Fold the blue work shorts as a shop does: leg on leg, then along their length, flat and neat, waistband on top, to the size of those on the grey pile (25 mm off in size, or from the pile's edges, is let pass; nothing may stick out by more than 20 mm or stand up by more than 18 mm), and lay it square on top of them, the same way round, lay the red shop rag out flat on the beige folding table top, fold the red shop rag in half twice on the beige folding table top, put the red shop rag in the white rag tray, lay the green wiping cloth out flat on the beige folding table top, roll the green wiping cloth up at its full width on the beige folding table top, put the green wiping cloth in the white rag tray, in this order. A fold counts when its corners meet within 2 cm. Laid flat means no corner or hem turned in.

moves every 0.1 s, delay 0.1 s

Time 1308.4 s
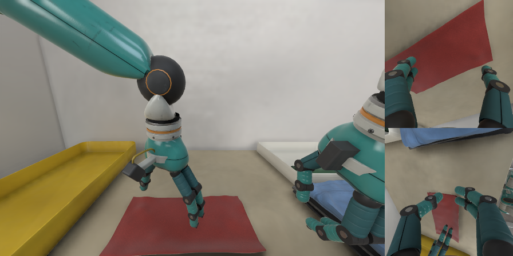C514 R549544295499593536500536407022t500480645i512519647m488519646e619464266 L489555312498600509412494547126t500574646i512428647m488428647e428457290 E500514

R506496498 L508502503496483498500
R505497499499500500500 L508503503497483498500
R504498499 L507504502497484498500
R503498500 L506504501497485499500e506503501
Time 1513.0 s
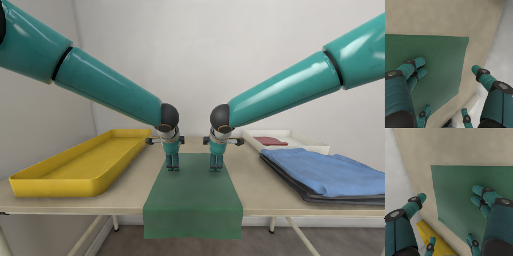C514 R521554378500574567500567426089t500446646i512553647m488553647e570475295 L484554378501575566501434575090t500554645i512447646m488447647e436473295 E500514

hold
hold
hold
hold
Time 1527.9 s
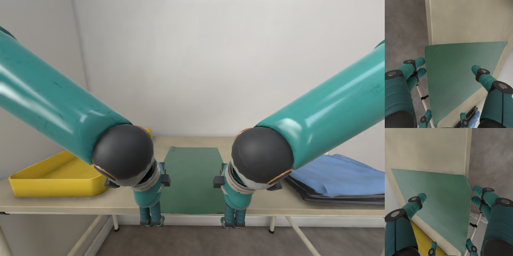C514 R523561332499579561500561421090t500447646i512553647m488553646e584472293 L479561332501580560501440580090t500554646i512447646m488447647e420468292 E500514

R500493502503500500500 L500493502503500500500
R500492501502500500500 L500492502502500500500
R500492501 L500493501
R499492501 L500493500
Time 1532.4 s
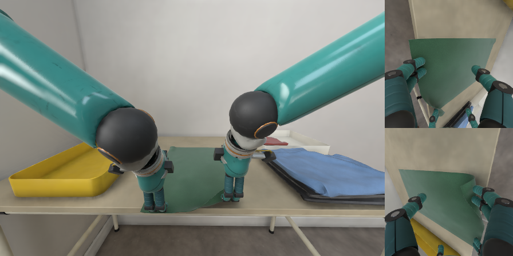C514 R524552340499583556500556417090t500447646i512553647m488553646e586464292 L481554334501577564501436577090t500554646i512447646m488447647e420464292 E500514

L499498505498500500500
L499498504497500500500
L500499503
L500500502
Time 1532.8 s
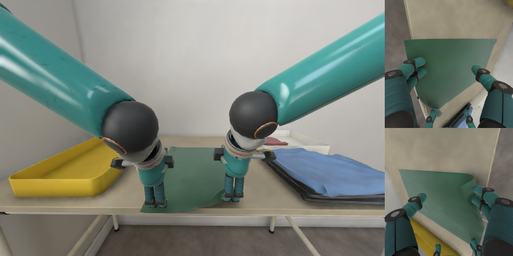C514 R524552340499583556500556417090t500447646i512553647m488553646e586464292 L481553336501579561501439579090t500554646i512447646m488447647e420463292 E500514

hold
hold
R499499498501500500500 L500498498
R499499495503500500500 L500497495
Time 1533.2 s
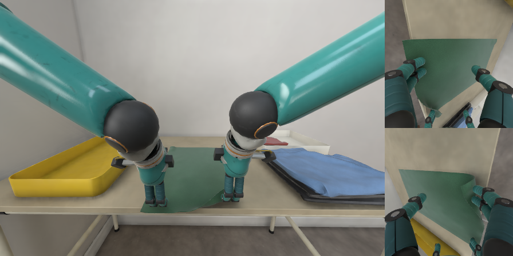C514 R524552340499583556500556417090t500447646i512553647m488553646e586464292 L481553337501579561501439579090t500554646i512447646m488447647e420463292 E500514

R500499493504500500500 L499497492
R500500493504500500500 L499498490
R500501494503500500500 L498499488e500497500
R499502495502500500500 L498502486
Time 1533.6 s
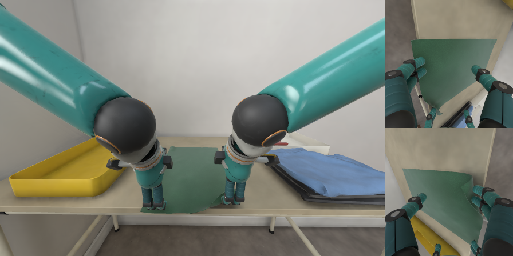C514 R524552337499580560500560420090t500447646i512553647m488553646e587465292 L481552333501579561501439579090t500554646i512447646m488447647e419462292 E500514

R500502495502501500500 L498505487
R499502495502500500500 L499507489
R499503496 L500510492
R499503496501500500500 L500512494
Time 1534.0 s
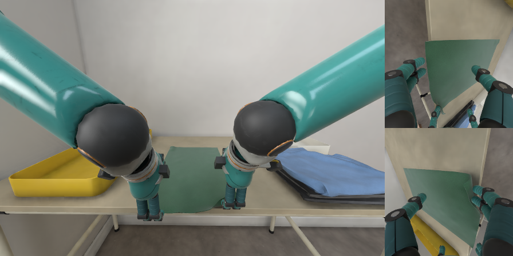C514 R524552335499578563500563422090t500447646i512553647m488553646e587466292 L480554327501579561501439579090t500554646i512447646m488447647e419463292 E500514

R499504496502501500500 L499513496
R499505497 L499513498
R500506498 L499513502
R500507498 L499513506
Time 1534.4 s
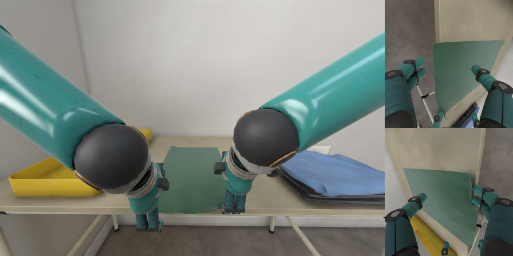C514 R523554333499577564499564423090t500447646i512553647m488553646e586468292 L480560326501579561501439579090t500554646i512447646m488447647e420467292 E500514

R499506499 L500508510
R498503500 L501503511
R498502500 L501499511
L500497510
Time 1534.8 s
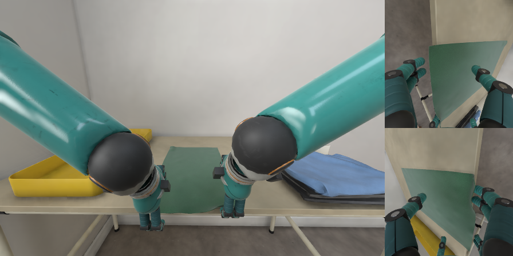C514 R523556333499577564499564423090t500447646i512553647m488553646e585470293 L480562330501579561501439579090t500554646i512447646m488447647e421470292 E500514

L500495505501500500500
L500493502503500500500
L500492501
L500491500501500500500
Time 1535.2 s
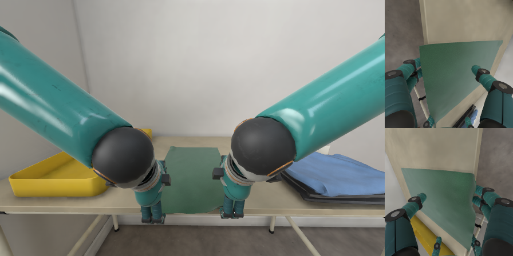C514 R523557333499577564499564423090t500447646i512553647m488553646e585470293 L480560333501578563501437578090t500554646i512447646m488447647e421468293 E500514

L500491501
L500491501
R500497501 L500492501
R500494502 L500492502
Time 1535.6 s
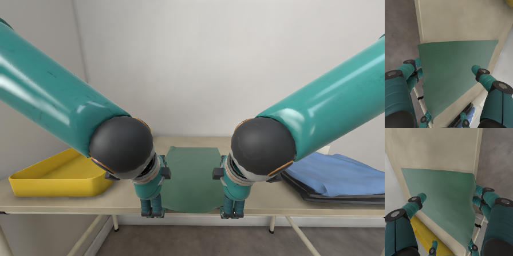C514 R523556333499577564499564423090t500447646i512553647m488553646e585470293 L480556333501577564501436577090t500554646i512447646m488447647e420466292 E500514

R500493503 L501493503
R500494503 L501495503
R500496503 L500497503
R500498502 L500498502
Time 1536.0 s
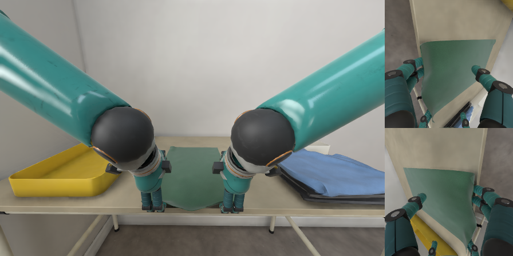C514 R523554334499577564499564423090t500447646i512553647m488553646e585468293 L480553334501577563501437577090t500554646i512447646m488447647e420464292 E500514

R500499501 L500499501
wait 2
R500500501 L500499501
R501499503499500500500 L500499502499500500500
R501498504498500500500 L499498504
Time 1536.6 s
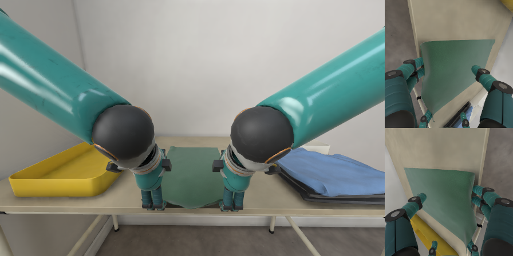C514 R523553335499577564499564423090t500447646i512553647m488553646e585468293 L480553335501577564501436577090t500554646i512447646m488447647e420463292 E500514

R500499504498499500500 L499498505498500500500
R500499504498500500500 L500498505497500500500
R501499505497500500500 L500499505497500500500
R501499505497500500500 L500500505498500500500
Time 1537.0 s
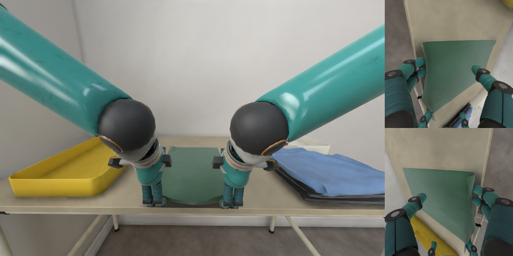C514 R523553336499579562499562421090t500447646i512553647m488553646e586467292 L480552337501579561501439579090t500554646i512447646m488447647e419462292 E500514

R501499505497500500500 L499500505497500500500
R501499505497500500500 L499500504497500500500
R501499504497500500500e498494500 L498499505497500500500
R501500503498500500500 L499500504
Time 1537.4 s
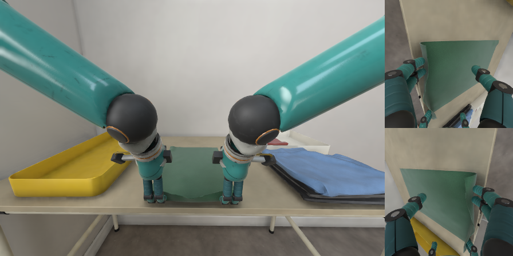C514 R523552338499582558499558418090t500447646i512553647m488553646e586465292 L479552339501582558501442582090t500554646i512447646m488447647e420460292 E500514

R500500502499500500500 L500500503498500500500
R501501501499500500500 L500501501
hold
hold
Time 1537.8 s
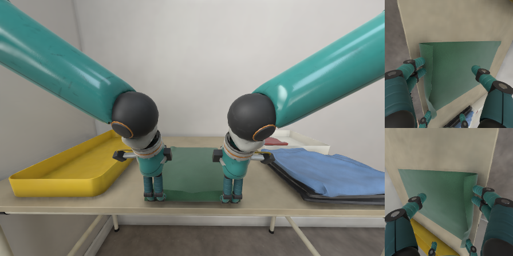C514 R524553339499583556499556417090t500447646i512553647m488553646e585464292 L479552340501583555501445583090t500554646i512447646m488447647e420460292 E500514

hold
hold
hold
hold
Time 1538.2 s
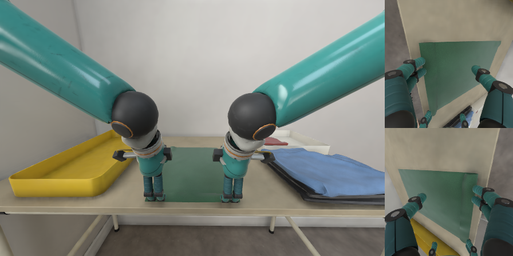C514 R524553340499583556499556417090t500447646i512553647m488553646e585464292 L479552340501583555501445583090t500554646i512447646m488447647e420460292 E500514

R499498499496500500500 L501498499497500500500
R498497497493500500500 L502497497493500500500
R496497493491500500500 L504497493491500500500
R495500488489500500500 L504500489489500500500
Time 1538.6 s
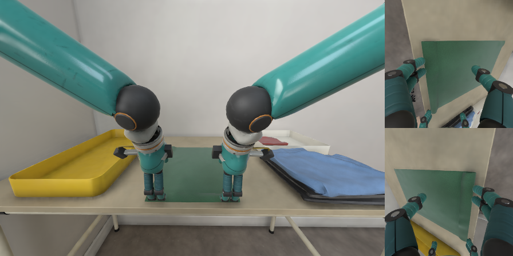C514 R523552338499587550499550413090t500447646i512553647m488553646e585462292 L480551339501587550501450587090t500554646i512447646m488447647e420458292 E500514

R495502486489500500500 L504503487489500501500e507494501
R495505486489500500500 L504506486489500501500
R496510488491500500500 L504510488491500500500
R496514491493500500500 L503513491493500500500
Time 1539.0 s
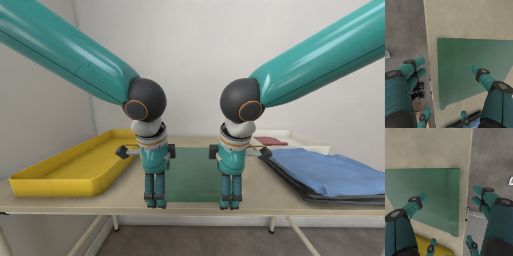C514 R521554332499594535499535406090t500447646i512553647m488553646e583461293 L482553333500594535501465594090t500554646i512447646m488447647e423456292 E500514

R497515494494500500500 L502516494494500500500
R498515496494500500500 L501516496494500500500
R499516497495500500500 L501515495495500500500
R499514498497500500500 L501512497497500500500
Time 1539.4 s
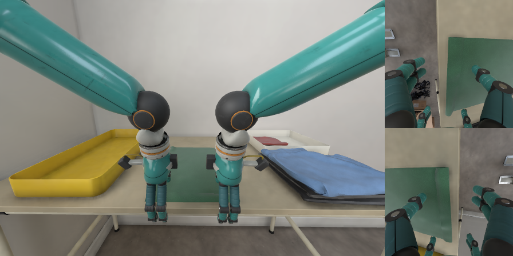C514 R520561329499597526499526403090t500447646i512553647m488553646e581465294 L482561330500597526501474597090t500554646i512447646m488447647e424461293 E500514

R500512499498500500500 L500511498498500500500
R500510499498500500500 L500510499
R501507500 L500508500499500500500
R501505500 L500506500
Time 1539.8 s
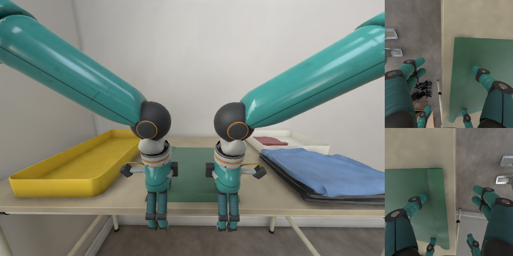C514 R520566329499597523500523403090t500447646i512553647m488553646e580469294 L483565329501597523501477597090t500554646i512447646m488447647e425464294 E500514

R501504499 L500503498
R500503498 L499502497
R500502496 L499502496
R500502494 L499501495
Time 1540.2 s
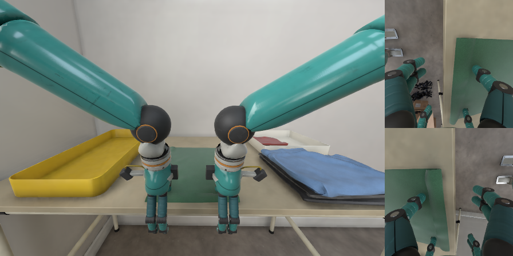C514 R520567329499597524499524403091t500445646i512553647m488553646e580470294 L483566328501597523501477597091t500555645i512447646m488447647e426466294 E500514

R501502492t500502500 L499501493
R501502491 L499501491
R501501489t500503500e501496500 L500501490
R500501488 L500500489t500497500e501496500
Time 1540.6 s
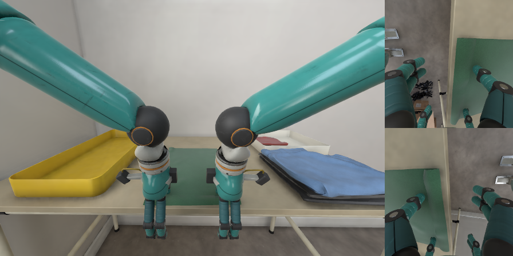C514 R520567325499597524499524403093t500443645i512553647m488553646e580470294 L482566325501597523501477597092t500556645i512447646m488447647e425465293 E500514

R500501490t500504500 L500500490
R500501492t500504500 L500501493
L499501496t500497501
hold
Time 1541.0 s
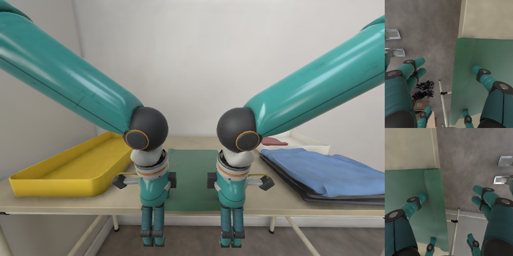C514 R520567321499597524499524403091t500445645i512553647m488553646e581469294 L483566321501597523501477597091t500555645i512447646m488447647e425464293 E500514

Rt500503501
Rt500503501 L500501500
R500501499500500500500
R501500498503500500500 L500500498503500500500
R501498497506500500500 L500498497506500500500
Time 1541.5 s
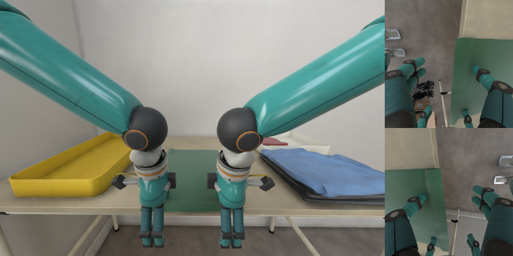C514 R520567321499597525499525403090t500446646i512553647m488553646e581469294 L482566321501597524501476597090t500554646i512447646m488447647e424464293 E500514

R500496498509500500500 L500496499509500500500
R500495502511500500500t500499500 L500494502512500500500t500501500
R500495508512500500500t500498500 L500495508512499500500
R500495513512500500500 L500496514512499499500
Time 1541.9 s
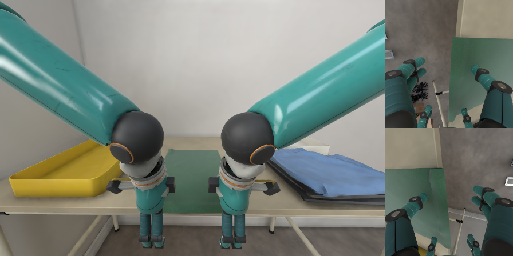C514 R520565322499592539499539408088t500448646i512553647m488553646e582469293 L482564321500592539501461592089t500553646i512447646m488447647e424464293 E500514

R499497515511500500500 L501496515511500499500
R499498515509500500500 L501496514509500500500
R499497514508500500500 L501497514508500500500
R500497513507500500500 L500498513507500500500
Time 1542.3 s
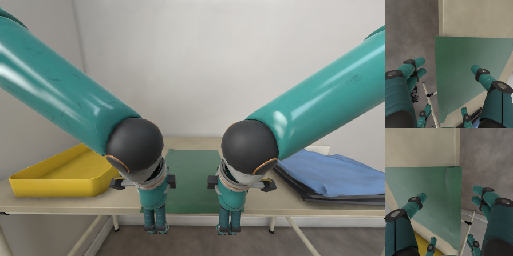C514 R520563329499585552499552415090t500446646i512553647m488553646e581470293 L483562328501585552500448585090t500553646i512447646m488447647e424466293 E500514

R500498510505500500500 L500498511505500500500
R501496508504500500500 L501497509504500500500
R501494505 L500495505
R500493503 L500493502
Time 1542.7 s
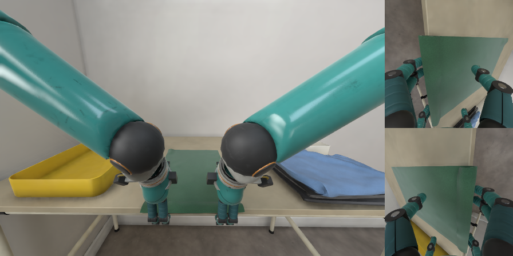C514 R520561333499581559499559419090t500446646i512553647m488553646e581471293 L483561333501581558500442581090t500553646i512447646m488447647e424467293 E500514

R499492501 L500491501
R500492500 L500491501
R501491501 L500492501
R500491502 L500492502
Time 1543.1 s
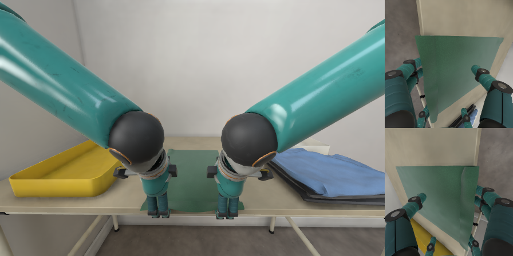C514 R520558333499581559499559419090t500446646i512553647m488553646e582469293 L483557333501581558500442581090t500553646i512447646m488447647e424464293 E500514

R500492503 L500492503
R501493503 L500493503
R500494503 L500495503
R500496503 L500496503
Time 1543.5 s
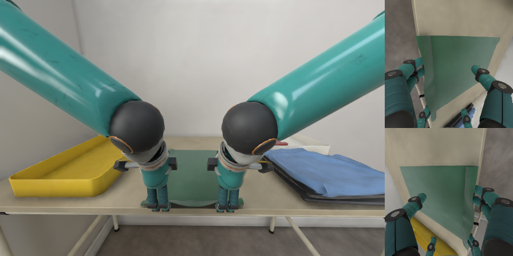C514 R520554335499581559499559419090t500446646i512553647m488553646e582466293 L483554335501581558500442581090t500553646i512447646m488447647e423461293 E500514

R500498502
hold
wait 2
R500499501 L500499501
R501499502 L500498503
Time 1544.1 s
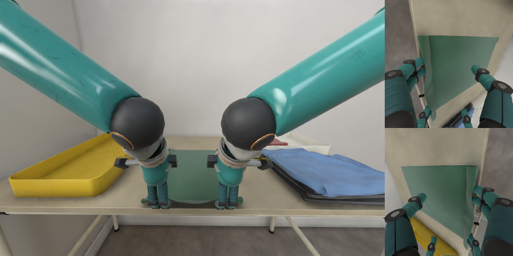C514 R520553335499581559499559419090t500446646i512553647m488553646e582465293 L483553335501581558500442581090t500553646i512447646m488447647e423461293 E500514

R501498504 L499497504
R501498505 L499497505e502494500
R500497506 L499497506
R500497506 L499497506
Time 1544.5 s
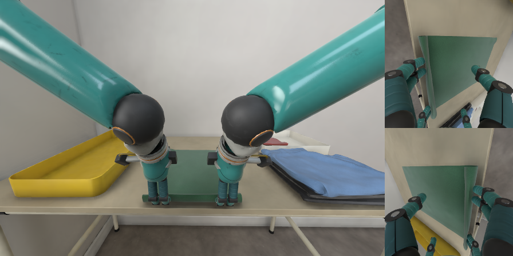C514 R520552337499581559499559419090t500446646i512553647m488553646e583464293 L482552337501581558500442581090t500553646i512447646m488447647e423459293 E500514

R501498506 L499498506
R501499506 L500499506
R501499506 L500500507
R500499506 L500500507
